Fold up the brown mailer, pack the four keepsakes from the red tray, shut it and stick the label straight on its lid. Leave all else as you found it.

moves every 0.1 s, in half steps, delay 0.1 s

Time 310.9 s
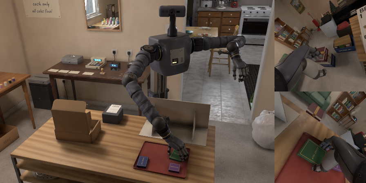C526 R548735522501600500591499459068t515505625i521587626m504587626r488588622l472590609e485647584 L659664619503599486479514597041t515481624i521425625m504425625r488424622l472423609e694627719

Rt500513500i499496500m500500499r500498500l500499500
Rt501529498i499489500m500498499r500498500
Rt502539494i499483499m500494499r500496500
Rt501535494i500482499m500491499r500495499
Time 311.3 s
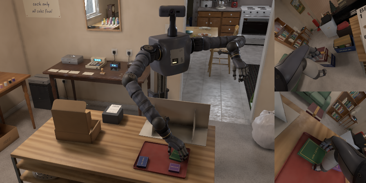C526 R548735522501600500591499459065t516507625i521587626m504587625r488586622l472586609e485647584 L659664619503599486479514597041t515481624i521425625m504425625r488424622l472423609e694627719

Rt501535493i500479498m500488498l500498500
R500490500t500535493
R500476500
R500450500r500494500
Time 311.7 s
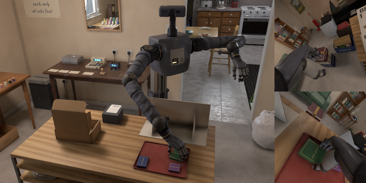C526 R548734522501600500591499459064t516508625i521587626m503587625r488586621l472584610e484647584 L659664619503599486479514597041t515481624i521425625m504425625r488424622l472423609e694627719

R502422501
R501424498e484454499
R500460500
hold
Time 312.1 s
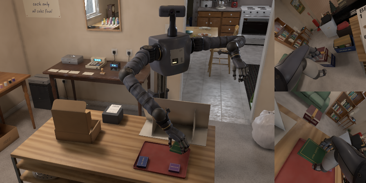C526 R549721522501600500591499459064t516508625i521587626m503586625r487585621l472584609e480639584 L659664619503599486479514597041t515481624i521425625m504425625r488424622l472423609e694627719

hold
hold
hold
Rt499536493i500480498m501490499
